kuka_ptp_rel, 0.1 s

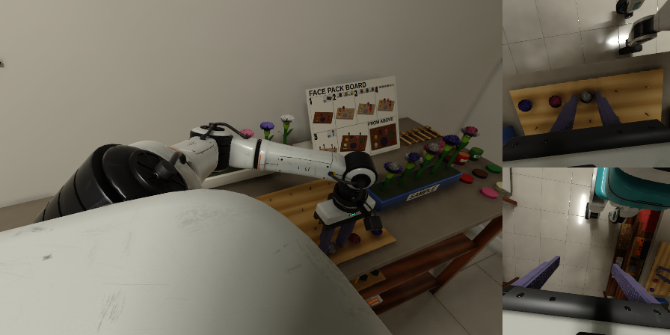R joints 99 42 -62 119 -65 115 -95, 331 -170 372, 0 0 -100, 0 100 0, 128. L joints 40 58 -52 98 -115 86 -59, 437 353 31, 0 0 -100, -100 0 0, 43. Torso joints 402. Base. Head 69 39. Camera 101 80 602, 28 72 -63, 93 -36 0

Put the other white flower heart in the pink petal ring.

L: PTP_REL {A1 0.01, A2 0.01, A3 -0.03, A4 -0.01, A5 0.00, A6 -0.01, A7 -0.16}
L: GRIP(3.5)
